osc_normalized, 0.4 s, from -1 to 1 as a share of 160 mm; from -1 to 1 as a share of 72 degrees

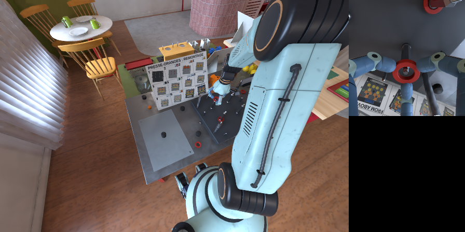R 377 -242 925, 0 0 -100, -1 100 0, 33, tips 0 -25 132, 21 11 132, -21 12 132. Base. Camera 38 184 1489, 49 -21 -85, -38 -92 0

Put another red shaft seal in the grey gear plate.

[-0.001, 0.006, -0.067, 0.000, 0.000, 0.000, 0.74, 0.000, 0.000, 0.000, 0.000, 0.000, 0.000, -0.010, -0.006, 0.006, 0.000, 0.000, 0.000]
